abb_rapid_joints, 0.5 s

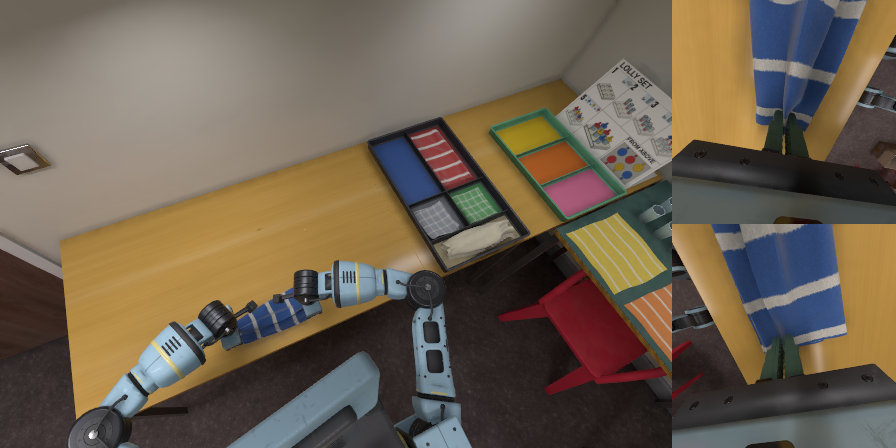R joints 129 31 -98 98 -86 84 -23, 526 -126 839, 0 0 -100, 100 0 0, 5. L joints 134 27 -105 95 -81 79 -24, 534 112 839, 0 0 -100, -100 0 0, 6. Torso joints 318. Base. Camera 251 -48 1943, 41 -22 -89, -41 -91 4
T_ROB_R: MoveAbsJ [128.9,30.5,-98.4,98.4,-85.8,84.1,-22.6], vmax, fine, tool0;
T_ROB_R: g_MoveTo 4.7;
T_ROB_L: MoveAbsJ [133.8,27.0,-105.2,95.3,-81.2,78.9,-23.7], vmax, fine, tool0;
T_ROB_L: g_MoveTo 5.6;
Set_torso [317.8];
Set_base [0.0,0.0,0.0];

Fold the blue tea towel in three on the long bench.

T_ROB_R: MoveAbsJ [131.9,30.8,-95.9,98.0,-82.3,88.0,-22.7], vmax, fine, tool0;
T_ROB_R: g_MoveTo 2.3;
T_ROB_L: MoveAbsJ [136.5,27.0,-102.8,94.4,-78.1,82.8,-25.2], vmax, fine, tool0;
T_ROB_L: g_MoveTo 3.3;
